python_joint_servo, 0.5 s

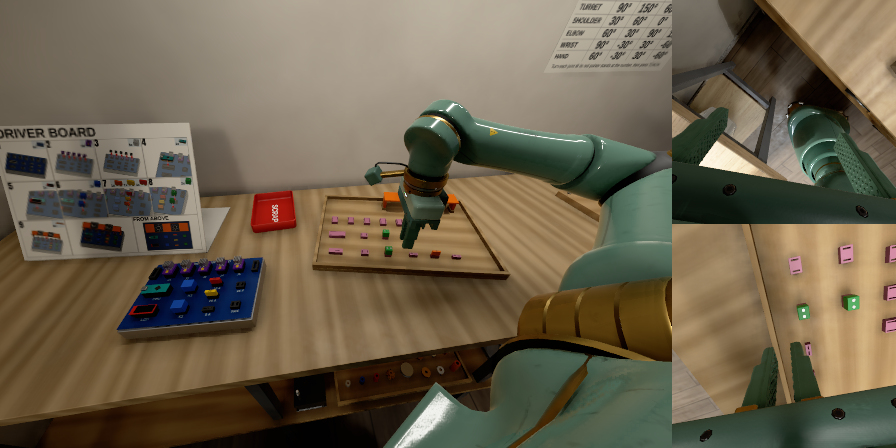R joints 132 89 -108 133 -123 121 -47, 357 -372 93, 0 1 -100, 77 -64 0, 15. L joints 146 64 -107 103 164 -136 91, 451 359 237, 0 0 -100, 0 -100 0, 110. Torso joints 229. Base. Head -38 40. Camera 182 -52 413, 61 -47 -64, -61 -79 0
right.servo_j([2.309, 1.553, -1.877, 2.323, -2.142, 2.111, -0.825])
right.gripper.move(0.015)
left.servo_j([2.545, 1.122, -1.873, 1.796, 2.865, -2.380, 1.582])
left.gripper.move(0.110)
torso.move(0.229)
base.move(0.000, 0.000, 0.000)
head.move(-0.657, 0.696)

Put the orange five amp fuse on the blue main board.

right.servo_j([2.294, 1.832, -1.912, 2.264, -2.352, 2.201, -1.177])
left.servo_j([2.544, 1.122, -1.873, 1.796, 2.864, -2.380, 1.582])
